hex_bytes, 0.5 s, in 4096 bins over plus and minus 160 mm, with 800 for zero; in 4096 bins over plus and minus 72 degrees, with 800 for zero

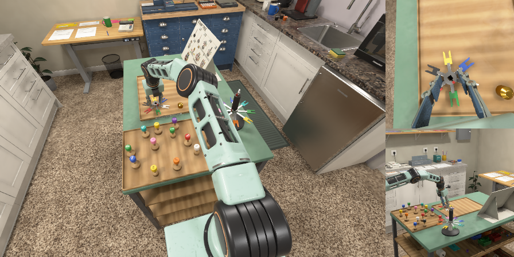R -220 665 764, -14 95 30, 91 0 42, 48. Base. Head -15 50. Camera 704, 0 77 64, 100 0 0

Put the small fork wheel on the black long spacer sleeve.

80480F7F98028007F6CF1800800800800800
